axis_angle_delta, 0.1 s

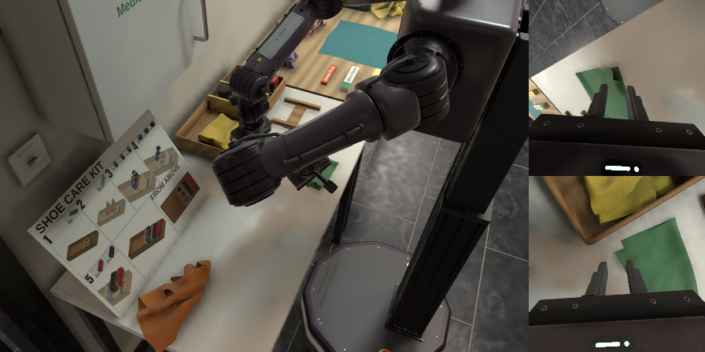R 482 11 829, 16 -19 -97, -43 -90 11, 28. L 275 46 831, -2 -48 -88, 51 75 -42, 27. Base. Camera 53 876 1781, 27 -61 -74, -91 -40 0

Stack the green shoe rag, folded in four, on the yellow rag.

right position: -0.1 -1.6 0.5; rotation: 0.33 0.16 -0.93 7.5
left position: 1.3 -0.3 0.5; rotation: 0.21 -0.26 -0.94 5.1; gripper: 3.1
base: 0.0 0.0 0.0
